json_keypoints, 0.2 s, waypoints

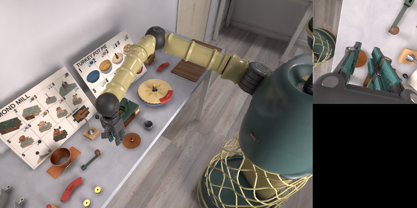R 765 -226 983, -1 -1 -100, 62 -79 0, 28. Base. Camera 783 335 1822, -23 -62 -75, -94 35 0
{"arm": {"points": [766.2, -225.4, 1102.7, 750.2, -207.2, 982.8, 779.7, -244.9, 982.7]}, "base": [0.0, 0.0, 0.000]}

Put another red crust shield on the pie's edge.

{"arm": {"points": [803.6, -208.1, 1092.7, 789.2, -189.5, 972.7, 818.0, -227.7, 972.8]}, "base": [-0.2, 0.0, 0.000]}
